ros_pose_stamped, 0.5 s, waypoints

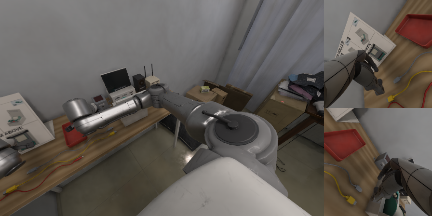R 665 -77 964, 0 -37 -93, 100 -1 0, 14, tips 16 30 122, 18 72 124, 7 47 80, -11 43 71. L 678 291 966, 0 37 -93, -100 1 0, 13, tips 16 -30 122, 18 -72 124, 7 -47 80, -11 -44 71. Base. Head -42 44. Camera 118 -54 1463, 53 -48 -70, -67 -74 0
right_pose: {position: {x: 0.6654, y: -0.0774, z: 0.9642}, orientation: {x: 0.697, y: 0.692, z: -0.135, w: 0.134}}
right_gripper: {position: 0.0138}
right_thumb: {thumb_x: 0.0163, thumb_y: 0.0299, thumb_z: 0.1222}
right_index: {index_x: 0.0180, index_y: 0.0723, index_z: 0.1239}
right_middle: {middle_x: 0.0069, middle_y: 0.0474, middle_z: 0.0798}
right_ring: {ring_x: -0.0109, ring_y: 0.0435, ring_z: 0.0711}
left_pose: {position: {x: 0.6784, y: 0.2908, z: 0.9658}, orientation: {x: -0.691, y: 0.697, z: 0.134, w: 0.135}}
left_gripper: {position: 0.0134}
left_thumb: {thumb_x: 0.0162, thumb_y: -0.0298, thumb_z: 0.1224}
left_index: {index_x: 0.0177, index_y: -0.0718, index_z: 0.1239}
left_middle: {middle_x: 0.0070, middle_y: -0.0470, middle_z: 0.0798}
left_ring: {ring_x: -0.0106, ring_y: -0.0437, ring_z: 0.0709}
base: {forward: 0.0000, left: 0.0000, turn_left: 0.000}
head: {pan: -0.733, tilt: 0.768}

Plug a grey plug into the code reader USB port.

right_pose: {position: {x: 0.6594, y: -0.0844, z: 0.8964}, orientation: {x: 0.702, y: 0.686, z: -0.138, w: 0.133}}
right_gripper: {position: 0.0139}
right_thumb: {thumb_x: 0.0166, thumb_y: 0.0297, thumb_z: 0.1223}
right_index: {index_x: 0.0180, index_y: 0.0722, index_z: 0.1238}
right_middle: {middle_x: 0.0069, middle_y: 0.0477, middle_z: 0.0798}
right_ring: {ring_x: -0.0109, ring_y: 0.0434, ring_z: 0.0712}
left_pose: {position: {x: 0.6755, y: 0.2982, z: 0.8964}, orientation: {x: -0.681, y: 0.707, z: 0.134, w: 0.140}}
left_gripper: {position: 0.0133}
left_thumb: {thumb_x: 0.0159, thumb_y: -0.0299, thumb_z: 0.1217}
left_index: {index_x: 0.0171, index_y: -0.0718, index_z: 0.1233}
left_middle: {middle_x: 0.0069, middle_y: -0.0470, middle_z: 0.0799}
left_ring: {ring_x: -0.0106, ring_y: -0.0438, ring_z: 0.0709}
